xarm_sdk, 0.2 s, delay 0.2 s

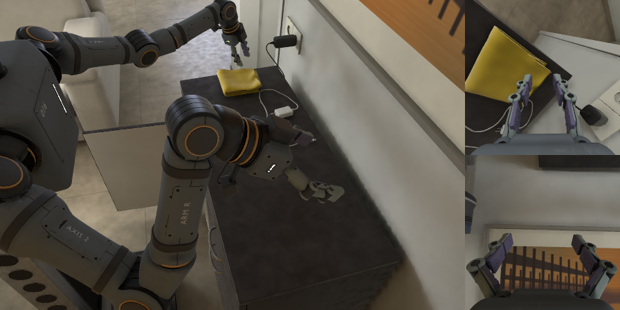R 598 -298 1265, 85 0 -53, -1 100 -1, 106. L 669 549 959, 32 15 -93, 69 64 34, 41. Camera 388 -619 1671, 13 67 -73, 98 -21 -1
right.set_servo_cartesian([597.7, -297.8, 1265.3, -179.5, 58.0, -179.1])
right.set_gripper_position(850)
left.set_servo_cartesian([668.8, 548.9, 958.6, 160.0, 6.0, 130.8])
left.set_gripper_position(331)

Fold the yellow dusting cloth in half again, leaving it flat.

right.set_servo_cartesian([597.9, -297.7, 1265.2, -179.4, 58.0, -179.2])
left.set_servo_cartesian([667.8, 581.4, 947.5, 169.4, 28.3, 164.4])
left.set_gripper_position(329)
